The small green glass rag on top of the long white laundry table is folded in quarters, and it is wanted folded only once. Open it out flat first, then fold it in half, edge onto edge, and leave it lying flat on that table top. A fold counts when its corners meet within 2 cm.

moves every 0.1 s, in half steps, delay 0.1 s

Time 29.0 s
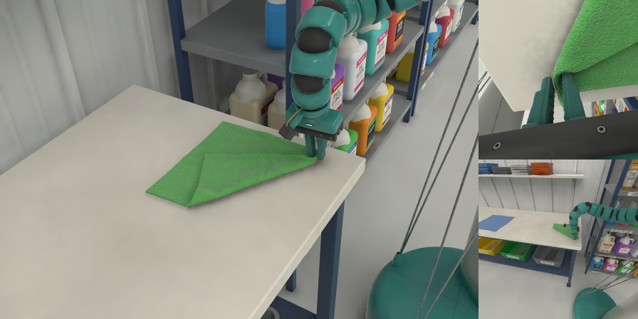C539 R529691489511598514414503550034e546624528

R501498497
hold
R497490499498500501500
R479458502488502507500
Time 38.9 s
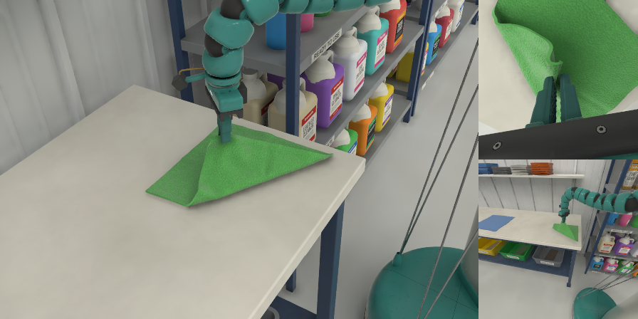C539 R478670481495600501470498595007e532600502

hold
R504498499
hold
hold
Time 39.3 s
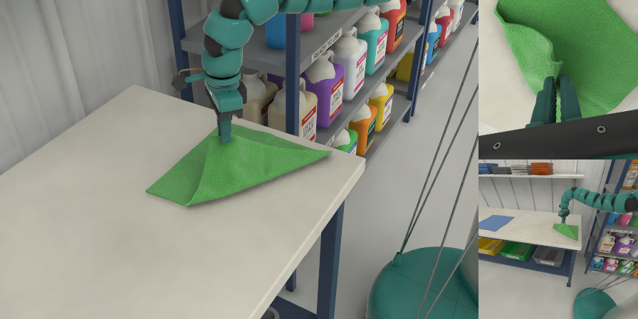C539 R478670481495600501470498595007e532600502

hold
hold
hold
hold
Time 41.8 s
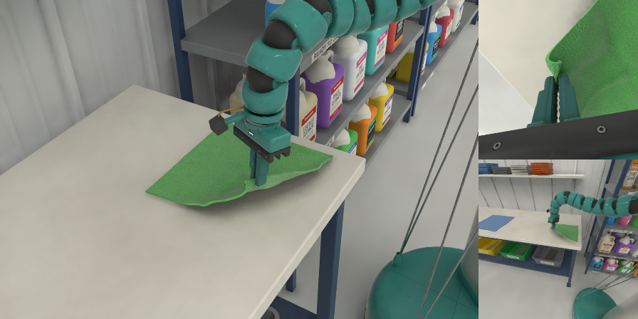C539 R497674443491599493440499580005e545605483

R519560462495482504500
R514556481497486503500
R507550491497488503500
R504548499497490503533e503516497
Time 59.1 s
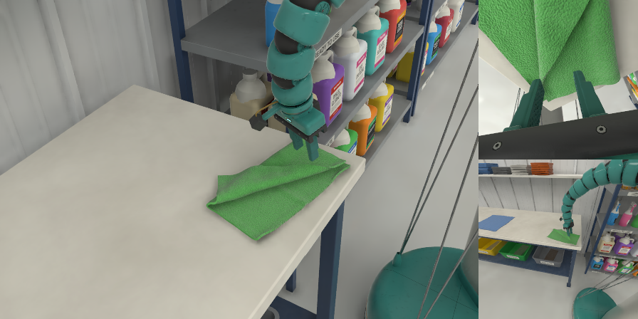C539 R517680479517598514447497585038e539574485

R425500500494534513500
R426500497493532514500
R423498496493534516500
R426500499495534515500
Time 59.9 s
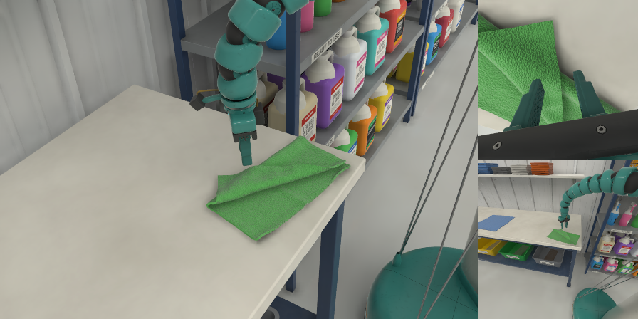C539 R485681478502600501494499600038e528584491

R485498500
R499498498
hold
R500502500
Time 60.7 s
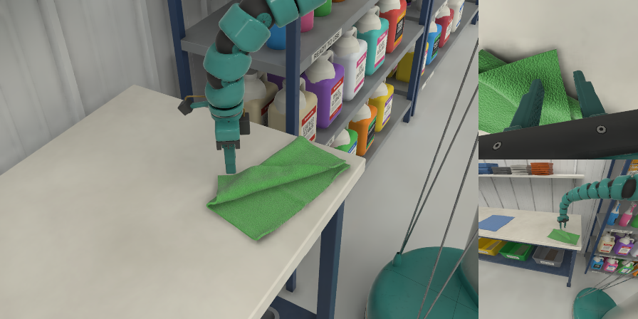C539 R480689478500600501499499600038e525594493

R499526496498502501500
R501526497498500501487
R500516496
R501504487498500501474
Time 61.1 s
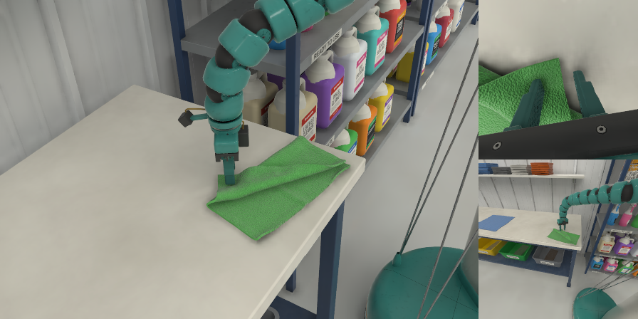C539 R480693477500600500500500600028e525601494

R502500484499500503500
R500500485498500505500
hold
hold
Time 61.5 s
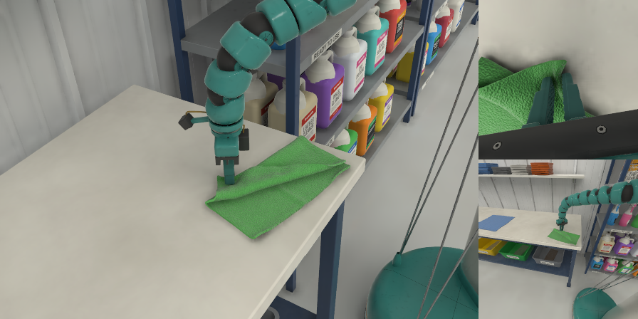C539 R480693474498600499500501600012e526601493

hold
R502498499500500500494
R502498499500500500494
R502500499500500500494
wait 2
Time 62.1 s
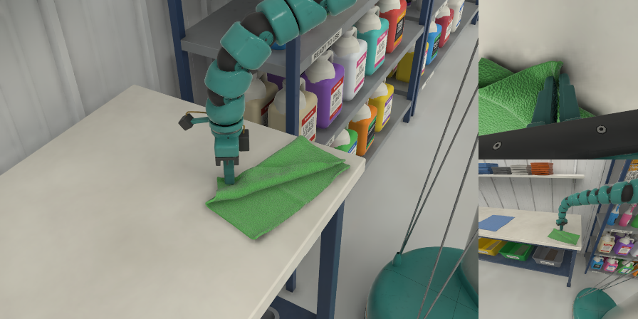C539 R480694474498600498500502600005e525601493

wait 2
R503498501503500501490
hold
R503500501500500500500
hold
R503498501
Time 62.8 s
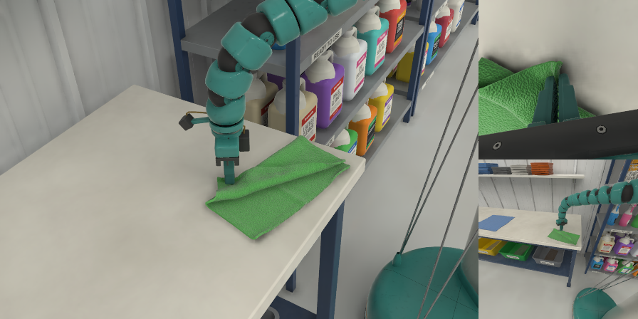C539 R480694474498600499500501600004e526601493

R504480499503494501500
R507446497503484501500e512456482
R517418483501476502500
R529408469501468502500
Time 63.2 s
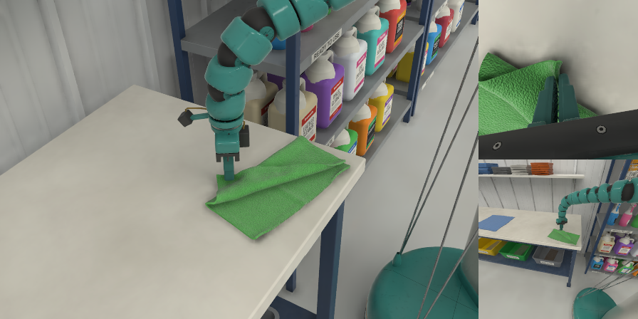C539 R480687474497600499493501600004e528591490

R536414449500464504500
R543434434498462507500
R546458420498462507500
R544478411498462507500
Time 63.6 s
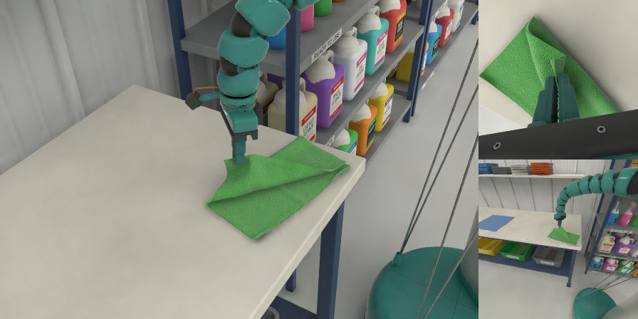C539 R488671462494600496468502595004e537577481

R537496430500470504500
R521502466
hold
R503498501
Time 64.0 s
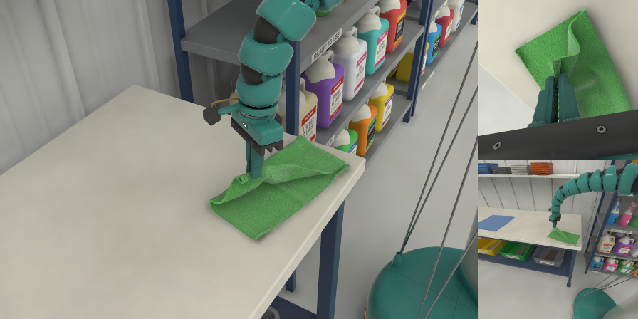C539 R493670450492600495453501588004e541576476

hold
hold
hold
hold
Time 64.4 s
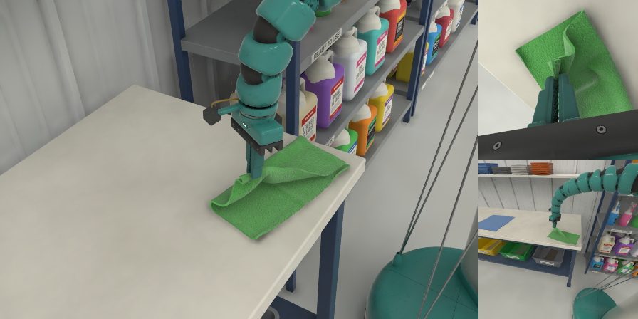C539 R493670450492600494453501588004e541576476

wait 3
R510516477497488503500
R516534453495476509500
R514548449496472510500
R507554458495474509500
R502552471495478509500
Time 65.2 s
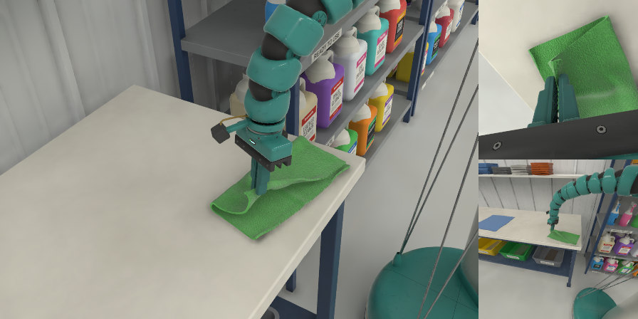C539 R496678442489599491440500580004e542584472

R499544481494482507500
R500544489494484507500e502550506
R499542492496486506534e501548508
R498524494e498528505
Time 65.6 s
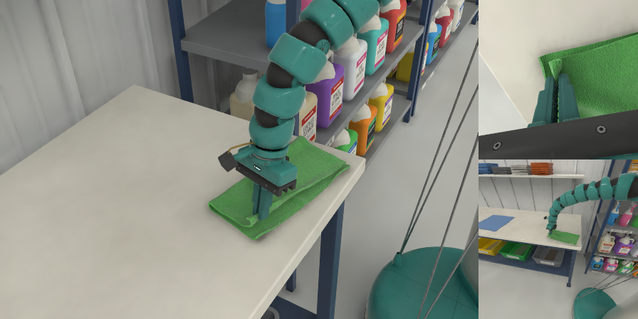C539 R495689438486598486430500571004e542594472

Re496510501
R502498499
hold
hold
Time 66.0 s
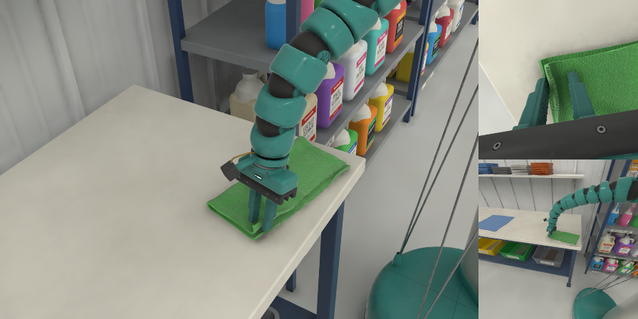C539 R495691437485598486428500570038e542595473

R501494502
R504470511
R510442520
R521426526503500497522e504412505
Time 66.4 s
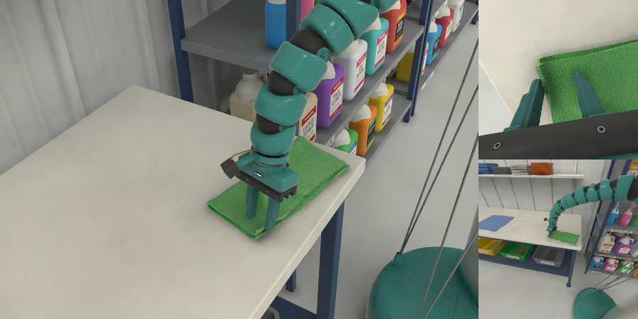C539 R495687439485598485428500570038e541585472

R525422535508500493500e509424512
R526420544513500489540
R527420547516500485540
R529422551519500482540
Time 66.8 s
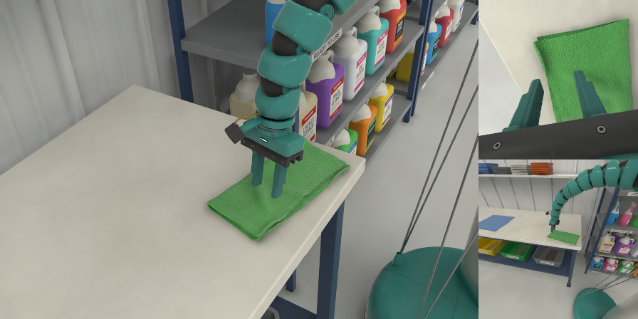C539 R500670446490599490428500570061e544569476

R529422551520500481538
R522438539518500484500
R513466521
hold
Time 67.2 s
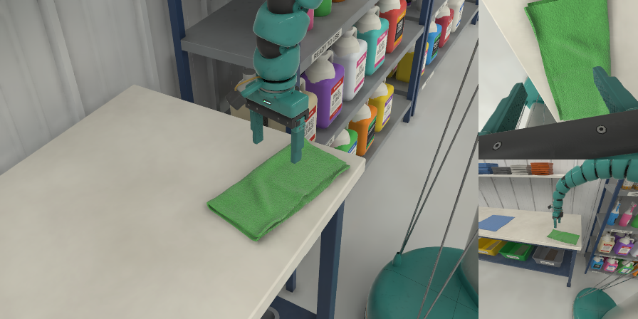C539 R505657455501600500428501570105e545561478

hold
hold
hold
hold
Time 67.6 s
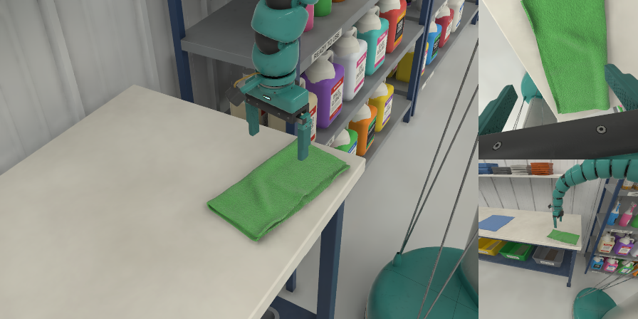C539 R505656455502600501428500570110e545561477

hold
hold
R501500504
hold
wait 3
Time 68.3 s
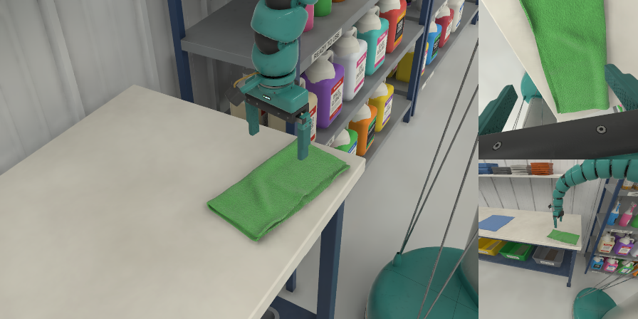C539 R505656456502600501428500570110e545561477

hold
hold
hold
hold
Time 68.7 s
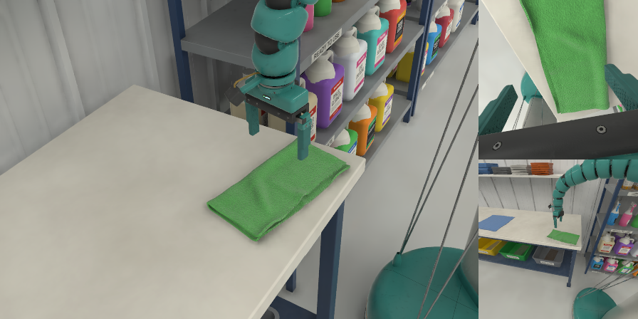C539 R505656456502600502428500570110e545561477

hold
hold
hold
hold
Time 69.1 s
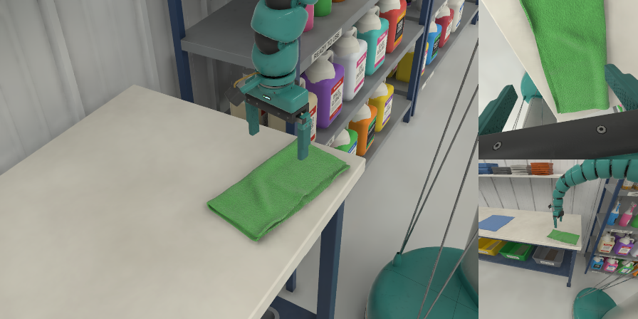C539 R505656456502600502428500570110e545561477

done
